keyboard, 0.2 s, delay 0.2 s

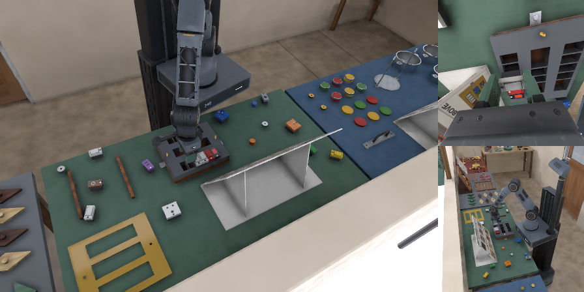R -56 808 613, 0 100 0, -48 0 88, 44. Base. Camera 919, 5 78 63, 100 -6 0

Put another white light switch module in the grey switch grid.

> f1 x8
